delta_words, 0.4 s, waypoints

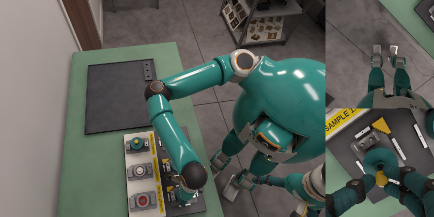R 87 819 152, 0 100 0, 35 0 94, 9, tips 0 -14 145, 12 12 146, -12 12 146. L 324 610 97, 0 100 0, -76 0 65, 126, tips 0 75 145, 12 -74 147, -12 -74 147. Base. Camera 916, 0 85 53, 100 -1 0

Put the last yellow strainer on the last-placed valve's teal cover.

R right 0 tipaway 0 close 4t500502499i500499500m500499499 L up 1 tipaway 0
